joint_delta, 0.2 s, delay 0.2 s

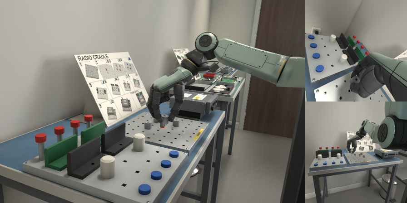R joints 61 -11 115 26 -76 -43, 354 -277 917, 3 0 -100, 95 -30 2, 17, tips 19 38 148, 31 73 150, 8 74 150, -13 52 67. Torso joints 789. Base. Camera 737 384 1157, -44 -87 -24, -90 44 5

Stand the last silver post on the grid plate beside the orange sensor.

R592517435529511418485t502518495i499492497m499491496r500499500 B500500500
